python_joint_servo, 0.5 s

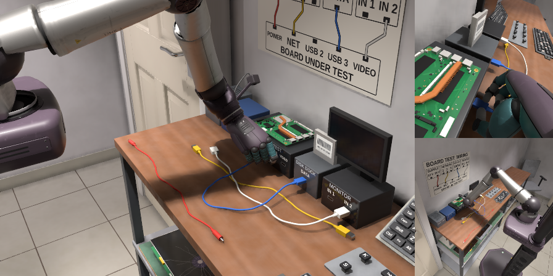R joints 14 76 33 85 76 -66 -6, 621 -36 26, 35 -2 -94, 2 -100 3, 4, tips 20 33 107, 18 59 109, 6 45 63, -10 43 55, -22 42 50. Torso joints 852. Base. Camera 45 -872 637, 39 79 -47, 88 -47 -5
arm.servo_j([0.242, 1.331, 0.575, 1.491, 1.331, -1.144, -0.111])
arm.gripper.move(0.004)
arm.move_thumb(0.020, 0.033, 0.107)
arm.move_index(0.018, 0.059, 0.109)
arm.move_middle(0.006, 0.045, 0.063)
arm.move_ring(-0.010, 0.043, 0.055)
arm.move_little(-0.022, 0.042, 0.050)
torso.move(0.852)
base.move(0.000, 0.000, 0.000)

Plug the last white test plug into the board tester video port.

arm.servo_j([0.259, 1.197, 0.593, 1.699, 1.251, -1.108, -0.087])
arm.gripper.move(0.018)
arm.move_thumb(0.018, 0.024, 0.107)
arm.move_index(0.018, 0.069, 0.108)
arm.move_middle(0.006, 0.043, 0.071)
arm.move_ring(-0.010, 0.042, 0.061)
arm.move_little(-0.022, 0.041, 0.055)
